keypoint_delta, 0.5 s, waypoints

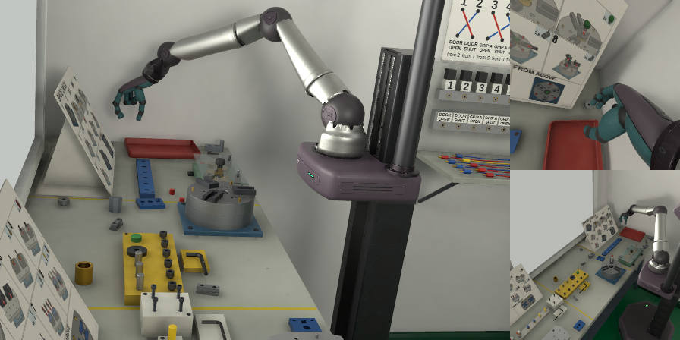R -340 510 2068, 1 100 1, -98 1 20, 44, tips 15 17 125, 23 76 125, 6 76 126, -10 40 66, -22 39 60. Base. Camera 631, 3 30 95, 99 -11 0

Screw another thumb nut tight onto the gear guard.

R436559531504501506492500489t500500500i500500501m500500500r500500500l500500500 B500500500
